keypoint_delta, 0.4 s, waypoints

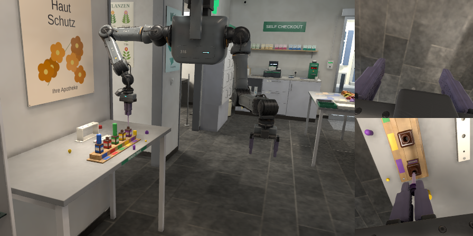R -293 406 1737, 0 100 0, -92 0 39, 10. L 399 448 1217, 0 100 0, -96 0 29, 94. Base. Camera 1473, 1 24 97, 100 -3 0

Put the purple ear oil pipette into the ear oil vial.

R500539501490501503508501495 L500500500 B500500500
